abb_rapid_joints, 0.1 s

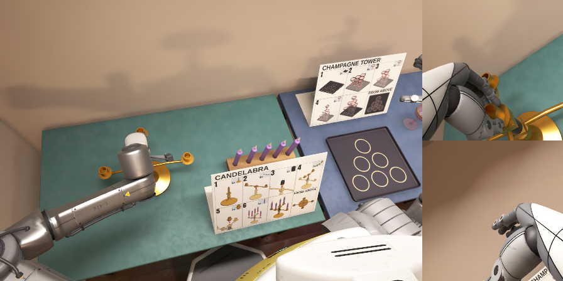R joints -17 37 80 116 -84 62 -138, 315 -593 558, 86 51 -11, 51 -80 30, 104, tips 9 -10 133, 25 112 135, 7 113 135, -11 113 131. L joints 75 59 -91 127 37 -65 87, 594 125 252, -1 1 -100, -97 22 1, 21, tips 16 -33 134, 25 -68 135, 7 -72 134, -11 -43 68. Torso joints 856. Base. Camera 185 171 1123, 36 -28 -89, -50 -87 7
T_ROB_R: MoveAbsJ [-17.1,36.8,79.6,116.4,-83.6,61.7,-137.6], vmax, fine, tool0;
T_ROB_R: g_MoveTo 103.7;
T_ROB_R: Set_thumb [8.8,-9.9,133.1];
T_ROB_R: Set_index [24.9,112.2,134.9];
T_ROB_R: Set_middle [6.5,112.7,135.3];
T_ROB_R: Set_ring [-11.4,113.1,131.3];
T_ROB_L: MoveAbsJ [75.0,59.1,-90.6,127.4,37.1,-65.2,87.3], vmax, fine, tool0;
T_ROB_L: g_MoveTo 20.6;
T_ROB_L: Set_thumb [15.8,-33.3,133.6];
T_ROB_L: Set_index [25.0,-68.4,134.5];
T_ROB_L: Set_middle [6.6,-71.9,133.9];
T_ROB_L: Set_ring [-11.2,-43.4,68.1];
Set_torso [856.1];
Set_base [0.0,0.0,0.0];

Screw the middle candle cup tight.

T_ROB_R: MoveAbsJ [-17.0,36.6,79.2,116.5,-83.8,61.6,-137.7], vmax, fine, tool0;
T_ROB_L: MoveAbsJ [78.1,64.0,-94.7,123.5,46.5,-40.8,57.4], vmax, fine, tool0;
T_ROB_L: g_MoveTo 2.6;
T_ROB_L: Set_thumb [16.1,-43.7,130.9];
T_ROB_L: Set_index [25.0,-64.4,133.6];
T_ROB_L: Set_middle [6.7,-69.3,133.2];
T_ROB_L: Set_ring [-11.2,-43.6,65.7];
Set_torso [858.2];
